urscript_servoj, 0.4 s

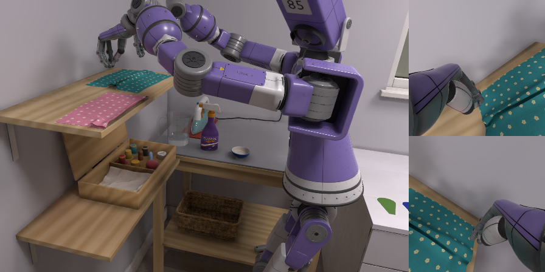R joints 101 28 -59 72 52 -87 37, 629 -158 444, 14 0 -99, 99 -4 14, 0, tips 13 58 118, 21 45 123, 2 48 123, -13 51 122. L joints 103 13 -60 62 49 -85 38, 638 51 445, 13 0 -99, -99 4 -13, 0, tips 13 -47 122, 21 -48 125, 3 -48 124, -13 -51 121. Torso joints 535. Base. Camera 98 1045 676, 20 -90 -40, -97 -24 6
servoj([1.7659, 0.4818, -1.0291, 1.2556, 0.9014, -1.5132, 0.6506]) # right
rq_move(255) # right
set_thumb([0.013, 0.058, 0.118]) # right
set_index([0.021, 0.045, 0.123]) # right
set_middle([0.002, 0.048, 0.123]) # right
set_ring([-0.013, 0.051, 0.122]) # right
servoj([1.7985, 0.2274, -1.0438, 1.0863, 0.8479, -1.4901, 0.6629]) # left
rq_move(255) # left
set_thumb([0.013, -0.047, 0.122]) # left
set_index([0.021, -0.048, 0.125]) # left
set_middle([0.003, -0.048, 0.124]) # left
set_ring([-0.013, -0.051, 0.121]) # left
set_torso([0.535])
set_base([0.000, 0.000, 0.0000])

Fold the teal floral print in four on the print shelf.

servoj([1.7646, 0.4733, -1.0266, 1.2351, 0.9225, -1.5354, 0.6413]) # right
rq_move(120) # right
set_thumb([0.014, 0.013, 0.125]) # right
set_index([0.022, 0.078, 0.126]) # right
set_middle([0.003, 0.081, 0.126]) # right
set_ring([-0.013, 0.084, 0.121]) # right
servoj([1.7920, 0.2266, -1.0398, 1.0836, 0.8634, -1.5138, 0.6637]) # left
rq_move(134) # left
set_thumb([0.015, -0.016, 0.125]) # left
set_index([0.022, -0.078, 0.126]) # left
set_middle([0.003, -0.076, 0.126]) # left
set_ring([-0.013, -0.079, 0.122]) # left
